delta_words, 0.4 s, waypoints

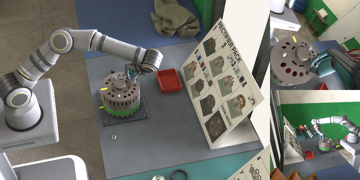R -32 1148 1023, 0 100 0, -56 0 83, 4, tips 13 31 104, 20 49 105, 5 48 104. Base. Camera 1279, -2 76 65, 100 2 0

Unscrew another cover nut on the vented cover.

R left 1 away 1 ccw 6 close 4t500504499i499498499m500498499
